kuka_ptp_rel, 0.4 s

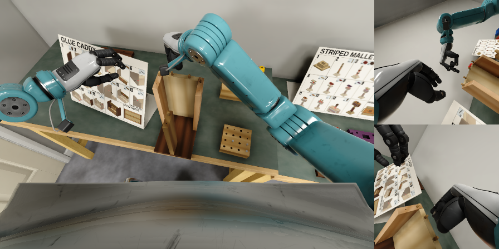R joints 47 6 -49 106 15 -83 37, 495 47 1120, 18 16 -97, 89 39 23, 0, tips 21 45 80, 17 48 125, 6 44 74. L joints 65 81 -90 128 -87 -14 143, 437 194 1152, 64 -42 -65, -33 62 -72, 21, tips 15 -29 124, 21 -65 126, 4 -65 126. Torso joints 442. Base. Head 0 62. Camera 95 0 1479, 47 0 -88, 0 -100 0

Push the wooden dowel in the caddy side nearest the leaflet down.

R: PTP_REL {A1 0.41, A2 -2.25, A3 -1.07, A4 -3.03, A5 -1.42, A6 1.20, A7 0.44}
L: PTP_REL {A1 0.00, A2 0.00, A3 0.00, A4 -0.02, A5 -0.08, A6 0.00, A7 0.09}
L: GRIP(20.9)
